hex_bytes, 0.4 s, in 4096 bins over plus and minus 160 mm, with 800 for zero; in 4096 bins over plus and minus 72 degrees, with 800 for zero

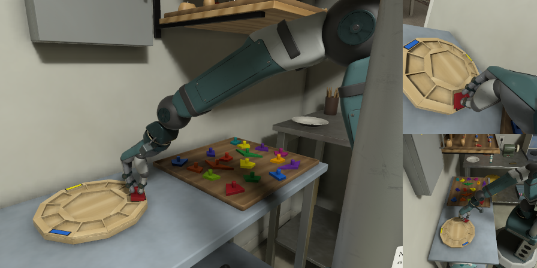R -162 321 607, 0 100 0, -85 0 53, 6, tips 15 34 125, 24 55 126, 7 56 126. Base. Camera 367, 0 28 96, 100 -1 0

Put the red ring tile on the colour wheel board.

8448468258008067EEFFF800800800800800800800800800800800800
